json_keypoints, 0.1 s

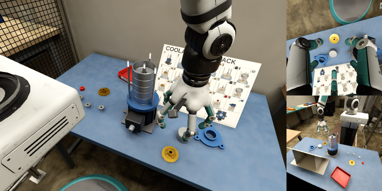R 349 -277 222, 0 0 -100, 88 48 0, 102, tips 0 -59 147, 56 -18 147, 35 48 147, -35 47 147, -56 -18 146. Base. Camera 34 -304 584, 66 33 -68, 48 -88 3
{"arm": {"points": [348.5, -277.4, 341.7, 295.4, -306.6, 221.5, 402.3, -248.0, 221.9], "thumb": [0.0, -59.2, 146.6], "index": [55.8, -18.5, 146.8], "middle": [34.6, 47.8, 146.7], "ring": [-34.8, 47.3, 146.9], "little": [-55.7, -18.3, 146.5]}, "base": [0.0, 0.0, 0.000]}

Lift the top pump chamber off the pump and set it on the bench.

{"arm": {"points": [352.5, -271.6, 388.6, 299.0, -301.0, 268.5, 406.2, -241.5, 268.7], "thumb": [0.0, -59.6, 146.6], "index": [56.4, -18.8, 146.8], "middle": [35.1, 48.4, 146.7], "ring": [-35.2, 47.8, 146.9], "little": [-56.3, -18.6, 146.5]}, "base": [-0.1, -0.2, 0.000]}
